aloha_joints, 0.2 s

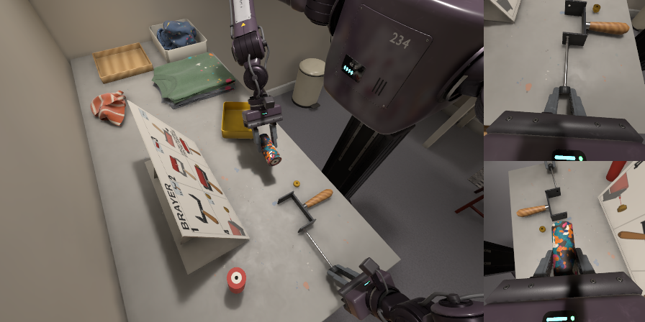R joints 95 73 -123 141 -37 -7 -116, 303 -98 116, 9 56 -82, 99 -16 0, 43. L joints 40 87 -75 110 -47 21 -161, 330 291 27, -1 -58 -81, -100 1 0, 20. Torso joints 725. Camera 604 258 669, -30 -50 -81, -87 49 1
[0.706, 1.518, -1.309, 1.917, -0.814, 0.359, -2.814, 0.18, 1.663, 1.278, -2.140, 2.452, -0.652, -0.124, -2.017, 0.39, 0.725]

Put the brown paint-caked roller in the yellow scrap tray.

[0.706, 1.517, -1.308, 1.916, -0.815, 0.359, -2.814, 0.00, 1.674, 1.521, -2.150, 2.474, -0.726, -0.063, -2.145, 0.30, 0.725]
